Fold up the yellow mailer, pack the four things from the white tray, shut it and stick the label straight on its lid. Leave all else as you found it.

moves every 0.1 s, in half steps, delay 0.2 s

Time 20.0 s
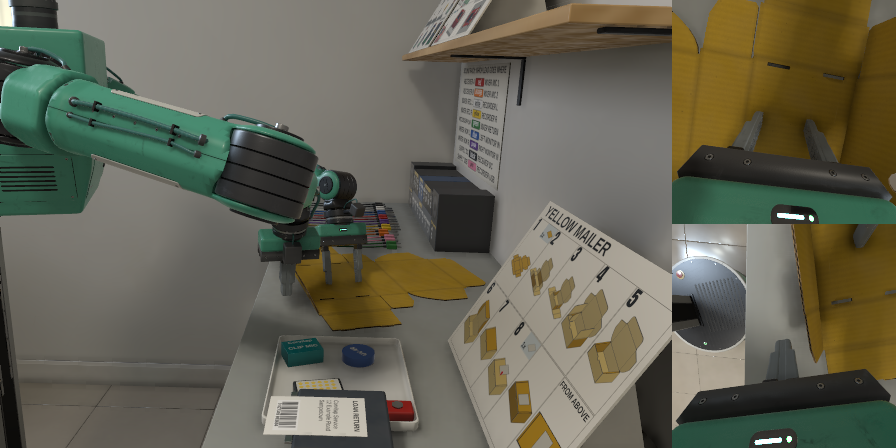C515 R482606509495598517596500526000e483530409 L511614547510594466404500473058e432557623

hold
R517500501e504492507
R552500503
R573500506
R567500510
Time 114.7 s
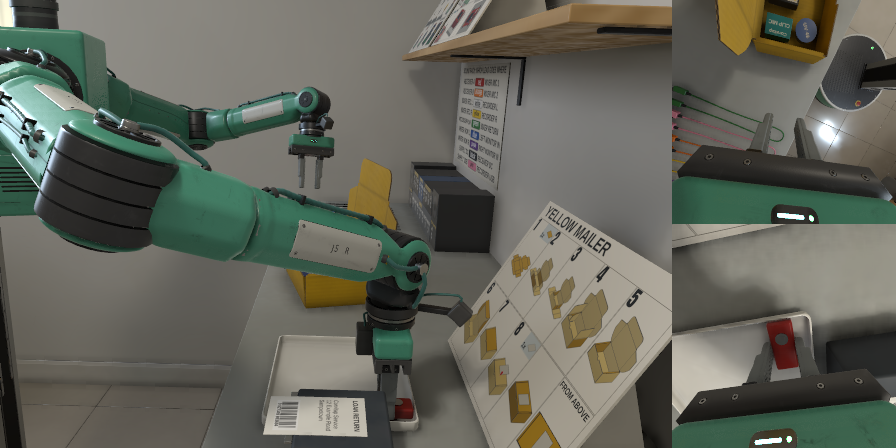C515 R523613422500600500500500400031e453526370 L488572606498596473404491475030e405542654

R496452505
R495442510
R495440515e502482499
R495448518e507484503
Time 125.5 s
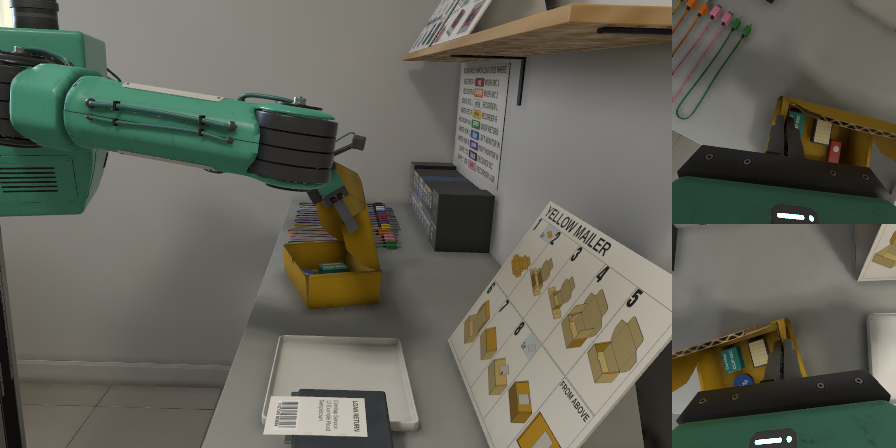C515 R514576523550586511516503401002e489523425 L501576572548586516534498406002e423555635

R471524499505498471500 L473534495507502470500
R480524498503496475500 L480532494507504477500
R485520498502494480500 L482528495507504484500
R490514499501494490500 L490520495505504492500
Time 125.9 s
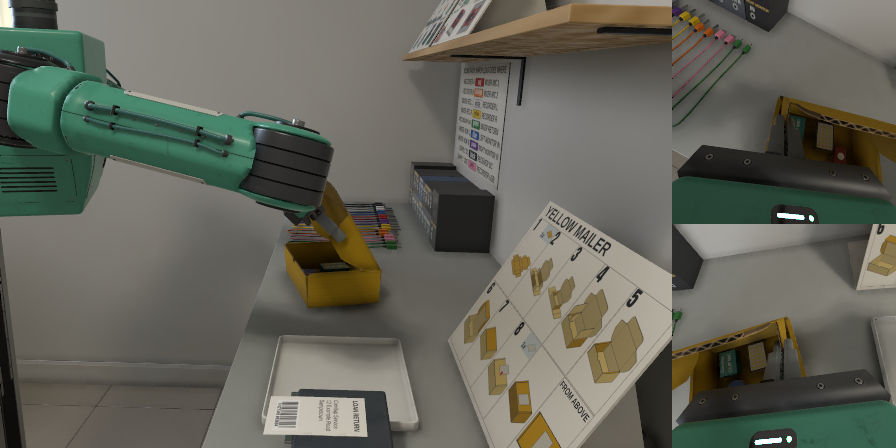C515 R508581522571568515517505402002e488530423 L496581571571567521532495406002e414561639

L493514497501502502500
hold
R498500504
L497510499499502506516
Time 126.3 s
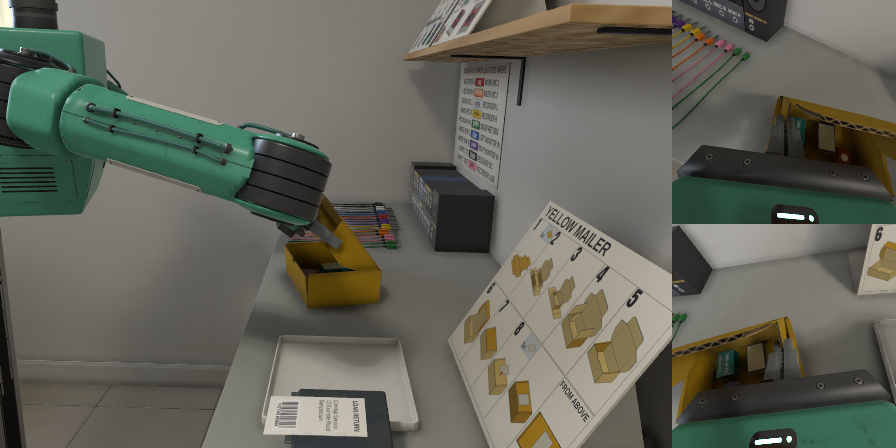C515 R507584521577562518519505402002e487533423 L494582570576561522531496405002e410564639

hold
hold
hold
L496496498
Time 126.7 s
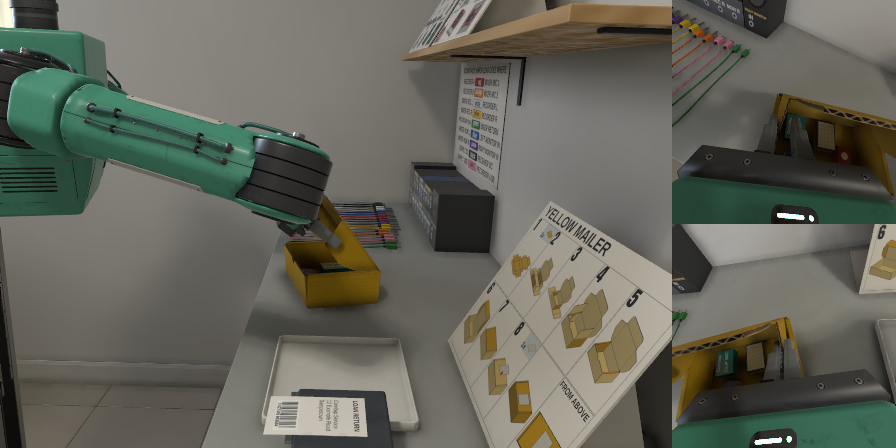C515 R507584521576563518520505402002e487533423 L494584570575562521531496405018e410564640

L486488497e504490502
L474478493
L460468490
L453462485500502500504
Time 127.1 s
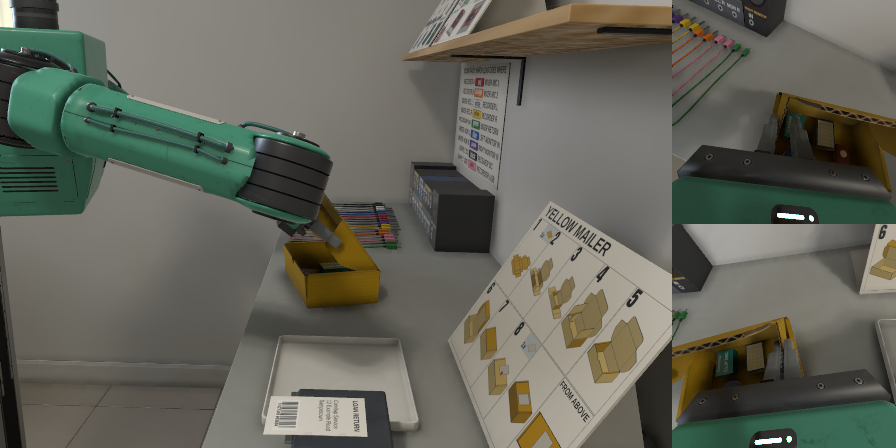C515 R507583522575563519520505402002e487533422 L492582570575563521530496405018e410563640

L450454484504508500500
L456450483511518495500
L473450479520536490500e494462528
L493454474525550487503e488450538
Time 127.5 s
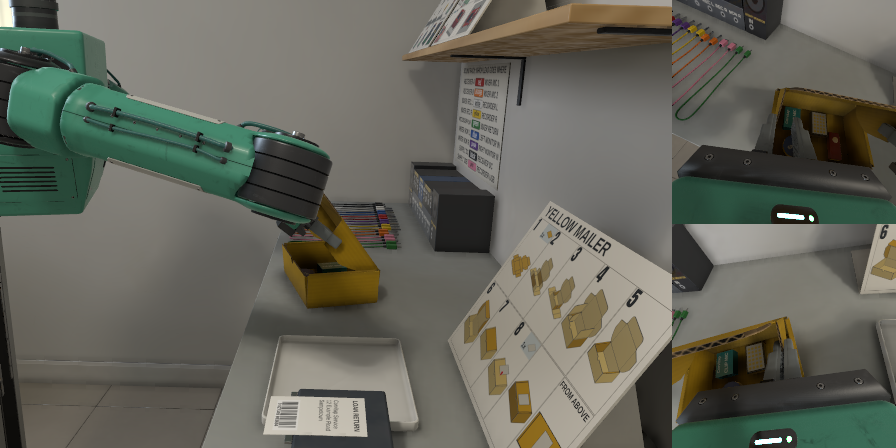C515 R507583522575563519520505402002e487533422 L483574567576562519526498404022e410562641

L501456471528558485500e482444542
L501456468530560484503e477444543
L500456467530562484500
L499458465531562485500
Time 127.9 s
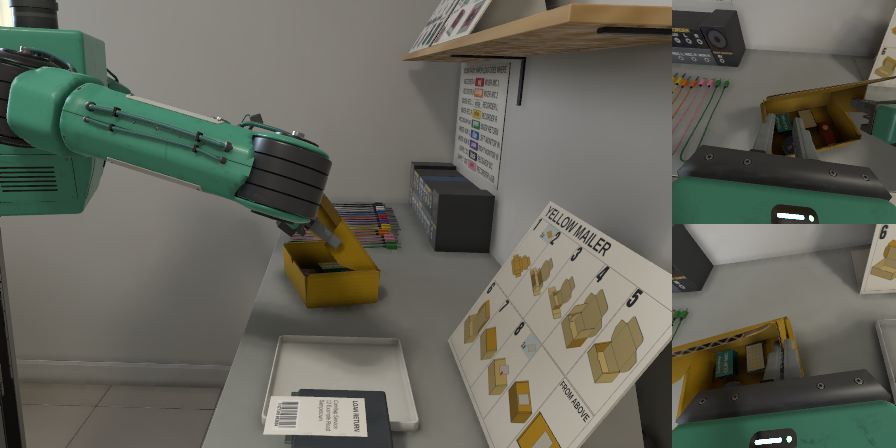C515 R507583522575563519520505402002e487533422 L481565561586552500491515402028e408553648

L499460465531562485500
L501464464530560484506
L509472461530560484500e493436523
L518480461530562484500e506430513
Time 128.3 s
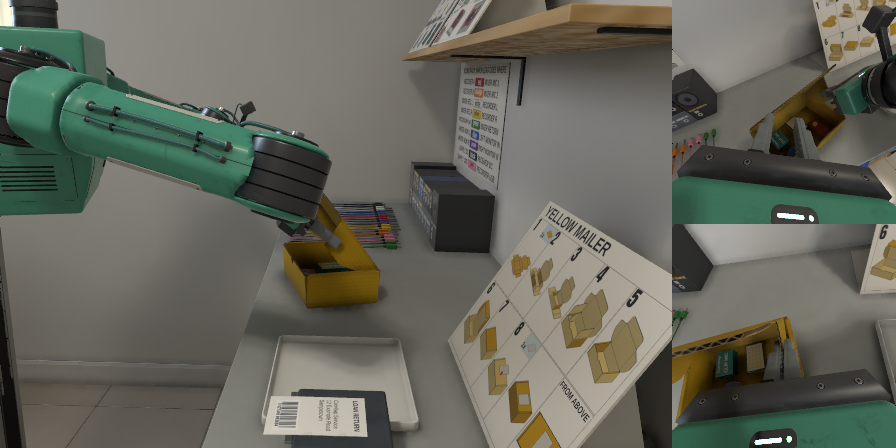C515 R507583522575563519520505402002e487533422 L482555553584545469450542424034e403538656

L527486460528560485500e518428505
L529490463526556486504e528420496
L525490468523548488500e531422492
L520496476518536491500e530432488
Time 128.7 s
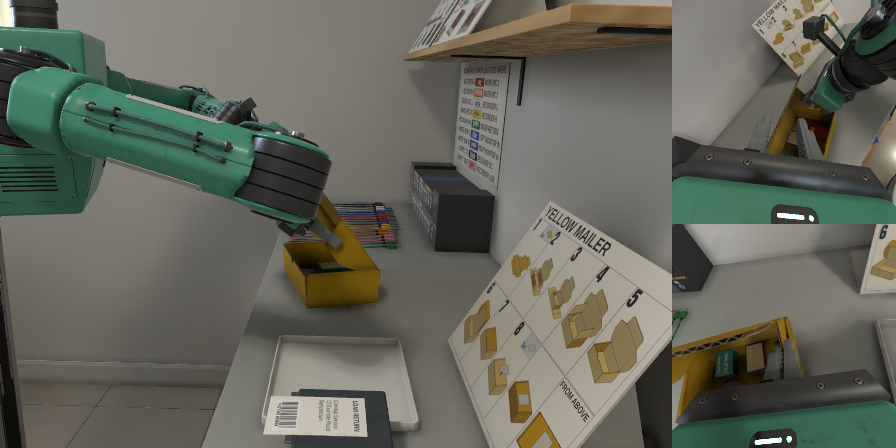C515 R507583522575563519520505402002e487533422 L486553546572545447432559457038e404527658

Re502496506 L519512486511520495500e525466487
L522526498503508498492
L521530503500502500500
L516528507500500500470
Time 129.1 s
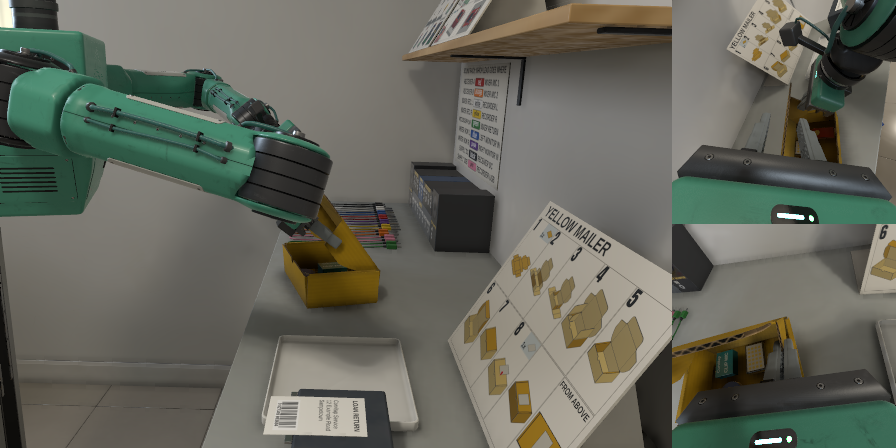C515 R507583522575563519520505402002e487533423 L491554542562548438429567480036e410514656

L505518504
L494510499
L493502497
hold
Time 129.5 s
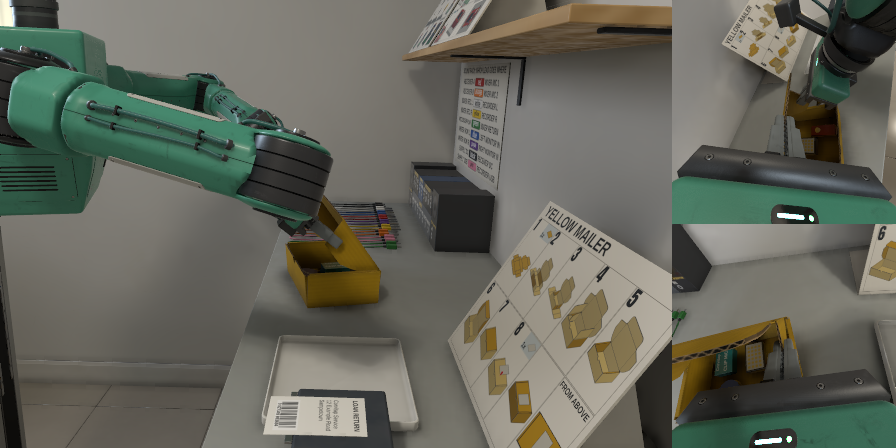C515 R507583521576563518520504402002e487532423 L493559543562548437428567480002e411517655

hold
hold
R497498499500500500516
hold
hold
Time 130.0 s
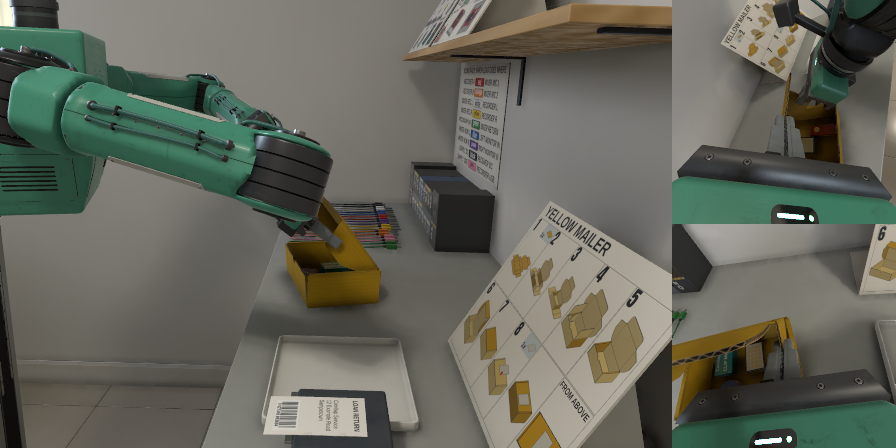C515 R507584521576563518520504402002e487532423 L493559543562548437428567480002e411518655

hold
R493494497
R481484493
R469472491
R459464491
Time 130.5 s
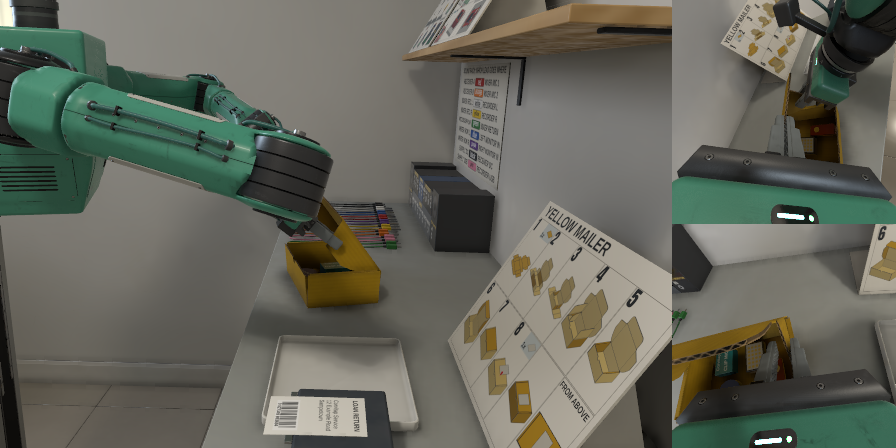C515 R506583521576563518520504402018e487532423 L493559543562548438428567480002e411518655

R457460484497498502503e504478495
R461460472490492506500e502462480
R483470454481482512493
R510486433470470519500
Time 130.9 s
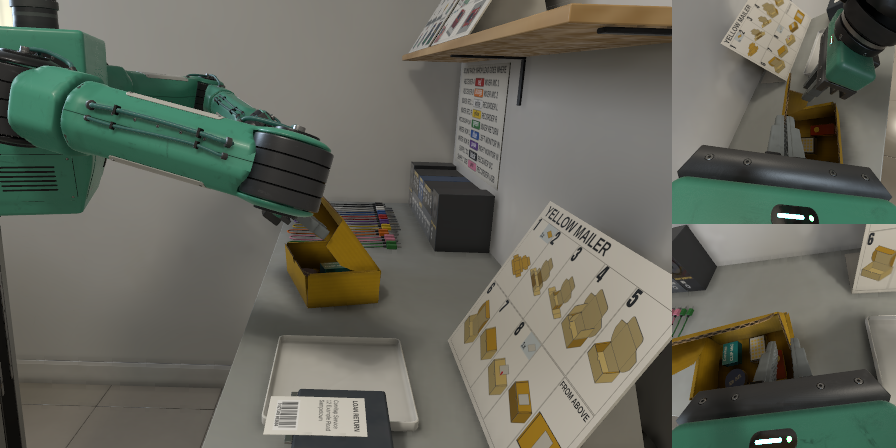C515 R498576518575564518521503402021e487528421 L493559543562548438428567480002e411518655

R531500421461460525497
R542506424458456527500
R552510444459452526500e475448445
R563512472463448523500e491456482 Le502504499
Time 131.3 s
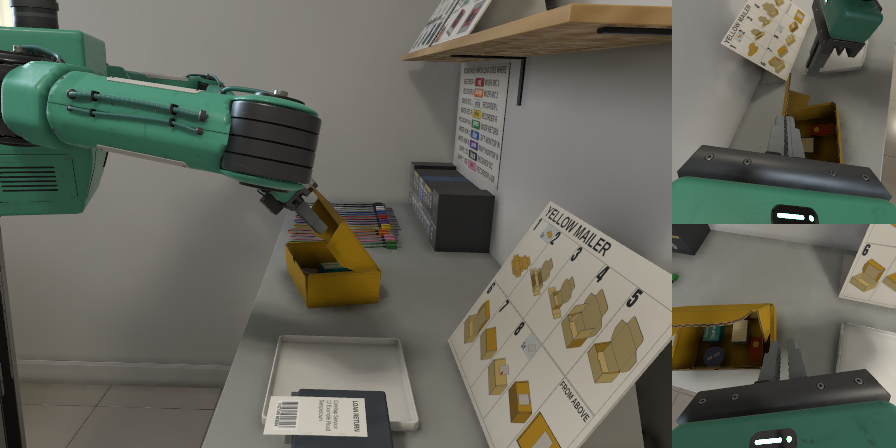C515 R500573507563576518540488409011e483519407 L493559543562548438428567480002e411518655

R572514502466446521496e510468520 L497500502500500496500
R580520525470444519500e524482546 L494502506503502489500
R585524537471444518495e534490569 L491506508505504478500
R585526537471442518500e535496577 L489510505507504470500
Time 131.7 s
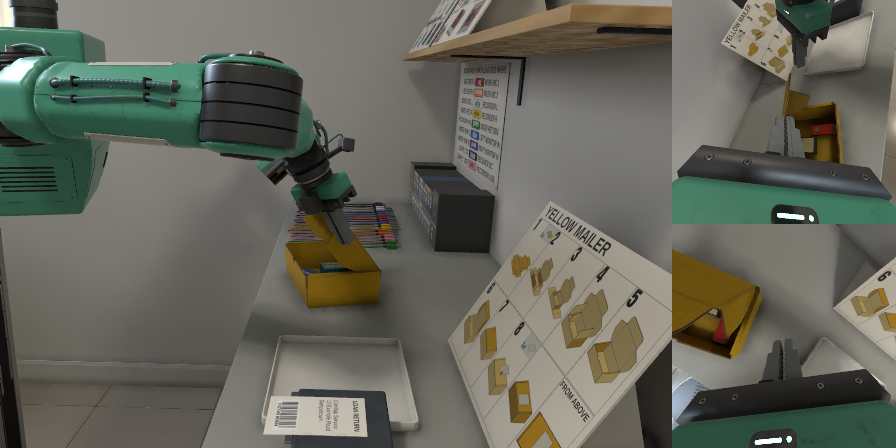C515 R515577501540591514576475440004e482509404 L493560543563547438430568481002e410520656

R576526546472442520500 L488512500509500461500
R563534567475444520500 L487516499511500453500
R542542589481448522500 L489520497512500448500
R519550606486456523500 L491522496511500443500
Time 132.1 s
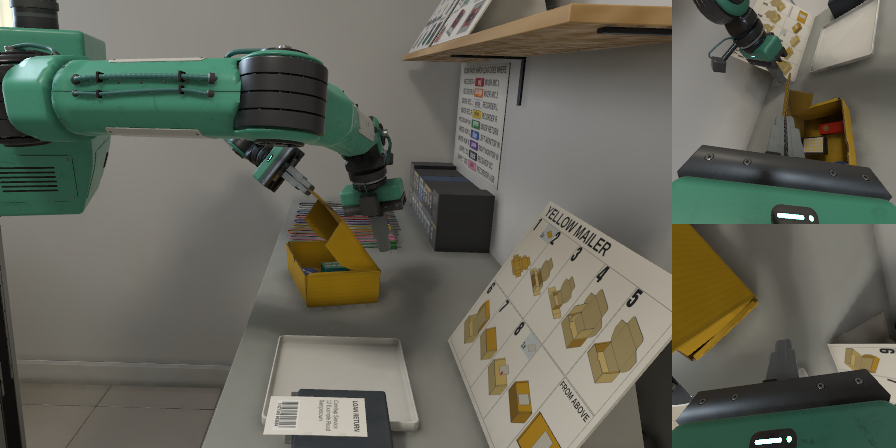C515 R531582508524597509595479476000e487509417 L491562543569538439443581486002e406530657

R502554612489462521500 L492522495513500442500
R492556614491464520500e500548654 L493522497514500439500
R482550599493472516500e490542634 L496520498513500442500
R470540573496484509500e487534591 L500518500511500450500
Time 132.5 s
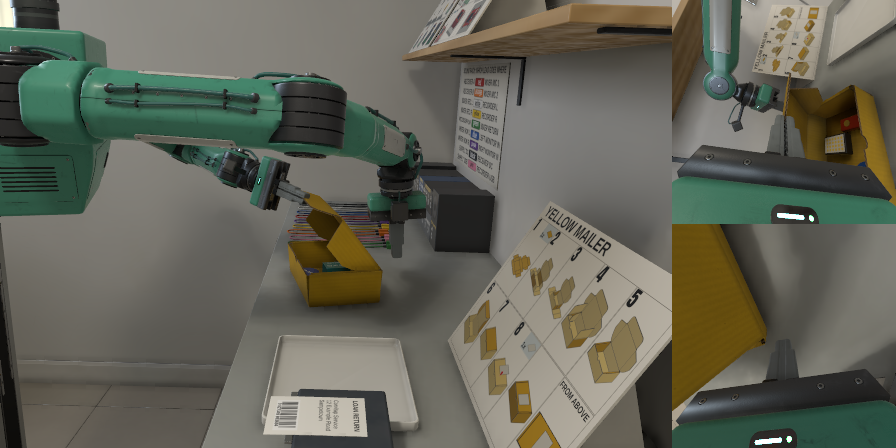C515 R537592529505600503599495510000e493517446 L489566543579515441478597494002e396555653

R463536550498492504500 L501514497510500456500e423618423
R467528535 L500512493509500459500
R473522524 L503514493509498461500
R477516517 L506518501510496463500e406642302
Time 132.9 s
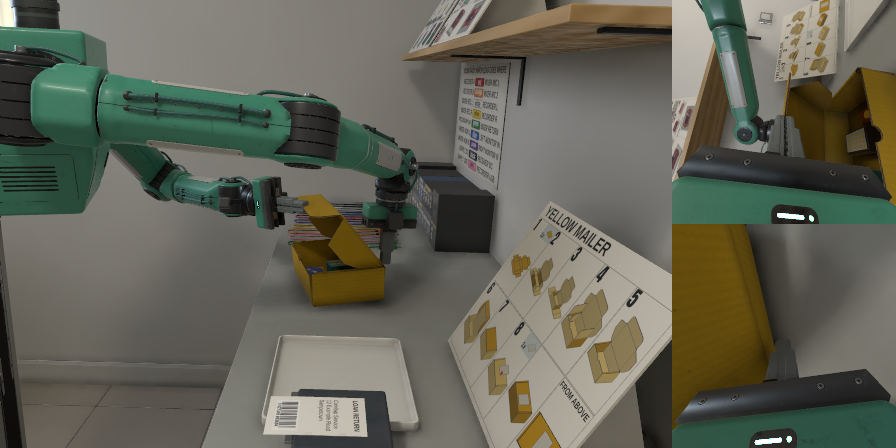C515 R532602546496600499597504524000e491523467 L489570543580491440514599503002e380579642

R479512511 L503522505505496482500e450572383
R483506503 L504520500495498515500e522472546
R488500500 L505516497490500540515e581396655
R491502501501500497500 L503524501487502551511e602362670
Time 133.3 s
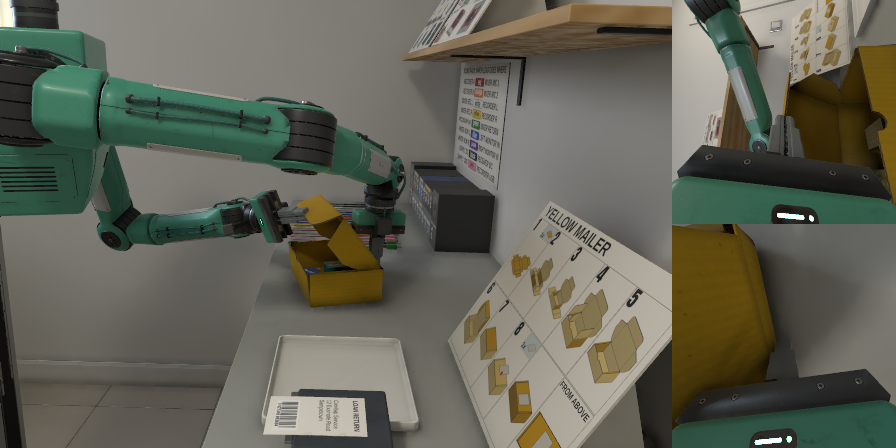C515 R527606550496600499597504525000e490526470 L490574543577477440535593509002e363604612

R496502500 L502526503490502551500e598366632
R499502498502500492500 L499522503489502554504
R499500498505500485500 L496526500487502562500
R502500499506500480500 L491528501485500571505
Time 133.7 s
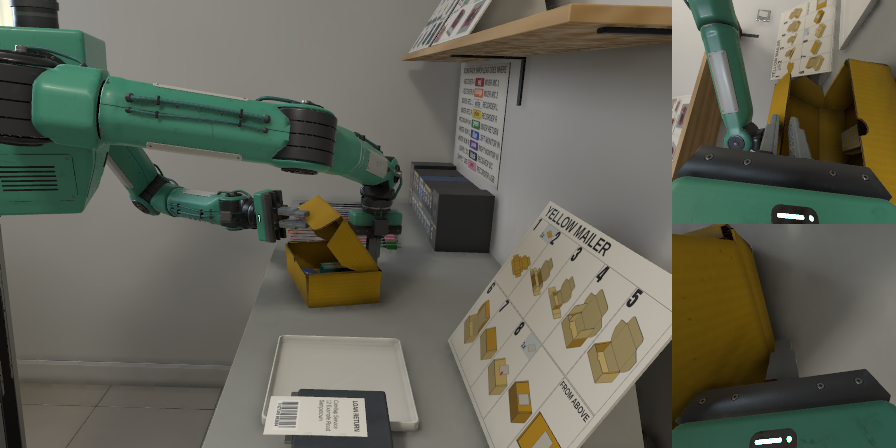C515 R526606551497600499597503525000e490526470 L490577543581494442507600500014e379582639

R504500500507500474500 L488532500485500573500
R504502500508500471500 L487532499485500573500
R503508501507500477500 L490528499485500571500
R503514501505498485500 L496522500486500568487
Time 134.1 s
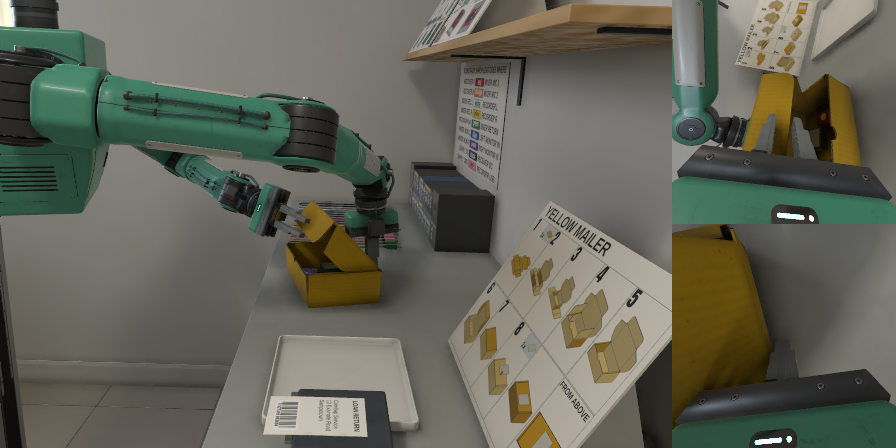C515 R528606551513599503596487524000e491523465 L488584542574528439456589487022e399552653

R502518499504500488500 L498522501487500562500
R503518498503500489500 L500524500489500554484
R502514499504500491500 L497524499493500542500
R502512499504500491500 L497522499495498529500
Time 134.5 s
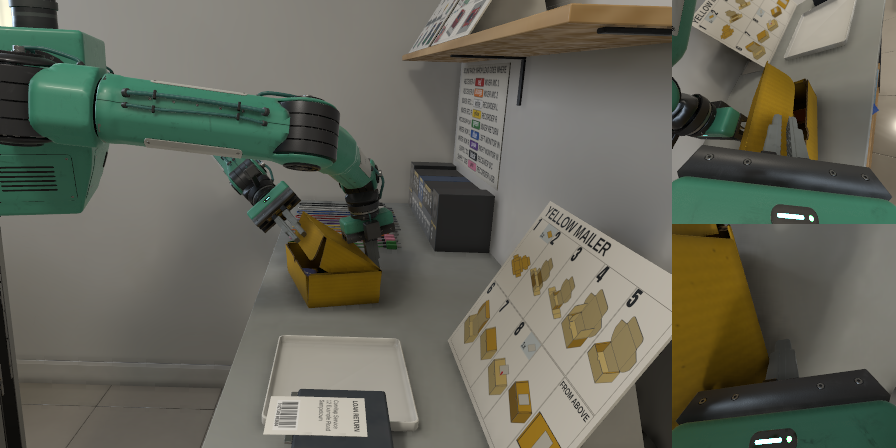C515 R529608552522597506594477524000e491524464 L487587542558549435425563480008e409535654

R501510497502500492500e499500503 L494522499499498517500
R501512497503500493500 L494520499501498509500
R502510499501500494500 L496514500
R501510497 L497508499
